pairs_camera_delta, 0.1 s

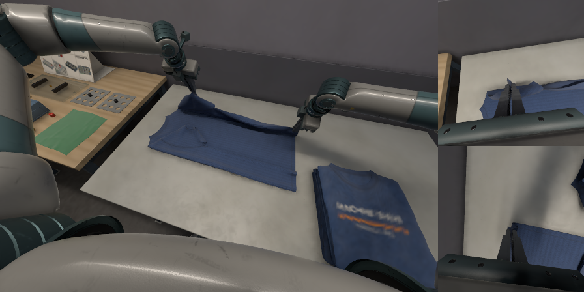R 356 -80 674, 10 28 95, -28 93 -25, 4. L -122 -268 680, 13 16 98, 96 24 -17, 5. Base. Camera 568, 0 -59 -81

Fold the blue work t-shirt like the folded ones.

R: position x=+12 y=-4 z=+3 rotation rx=-0.1 ry=+1.6 rz=+1.3 grip=-4 | L: position x=+17 y=-17 z=+12 rotation rx=-0.1 ry=+1.2 rz=+1.6 grip=+2 | base forward=-11 left=-8 turn_left=+1.4
